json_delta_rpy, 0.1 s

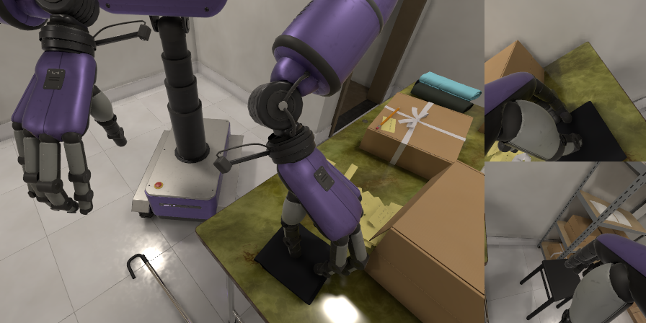R 750 34 915, 0 0 -100, 100 0 0, 168, tips 26 -19 216, 37 182 218, 7 183 219, -22 184 213, -49 181 180. L 845 504 791, 4 -3 -100, -58 -82 0, 44, tips 37 -65 218, 37 -126 219, 7 -146 219, -17 -71 117, -37 -68 105. Camera 1140 380 1355, -71 -5 -71, -9 100 1

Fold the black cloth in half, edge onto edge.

{"left": {"position": {"x": -2.0, "y": -2.4, "z": 1.0}, "rotation": {"roll": 0.7, "pitch": 1.3, "yaw": 0.0}, "grip": 0.27}}
